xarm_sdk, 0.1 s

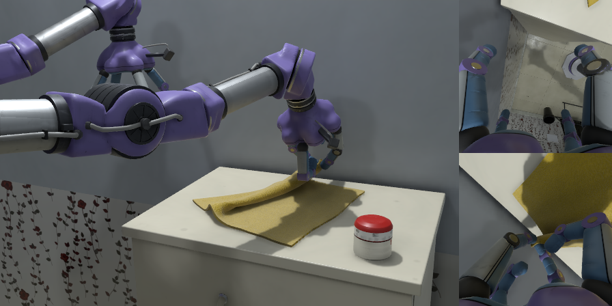R 940 -357 59, 52 3 -85, -15 99 -5, 3, tips 0 -10 178, 34 0 132, -3 13 180, -34 0 132. L 772 70 159, 1 -3 -100, -32 -95 2, 195, tips 0 110 179, 110 0 179, 0 -110 179, -110 0 179. Camera -76 -865 404, 77 58 -27, 59 -80 -3
right.set_servo_cartesian([939.9, -357.5, 59.3, -176.3, 31.5, -169.3])
right.set_gripper_position(14)
right.move_thumb(0.0, -9.5, 178.4)
right.move_index(34.2, 0.2, 132.5)
right.move_middle(-2.6, 13.2, 179.6)
right.move_ring(-34.5, 0.0, 131.9)
left.set_servo_cartesian([772.3, 70.0, 159.2, 178.8, -1.3, -18.8])
left.set_gripper_position(850)
left.move_thumb(0.0, 109.8, 178.8)
left.move_index(109.9, 0.0, 178.8)
left.move_middle(0.0, -109.8, 178.8)
left.move_ring(-109.9, 0.0, 178.8)

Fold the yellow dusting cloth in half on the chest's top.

right.set_servo_cartesian([940.6, -359.3, 58.8, -176.0, 31.8, -169.1])
right.set_gripper_position(0)
right.move_thumb(0.0, -6.0, 175.6)
right.move_index(34.3, 0.2, 132.4)
right.move_middle(0.2, 5.3, 175.6)
right.move_ring(-34.7, -0.5, 131.8)
left.set_servo_cartesian([772.2, 70.3, 159.3, 178.8, -1.2, -18.8])
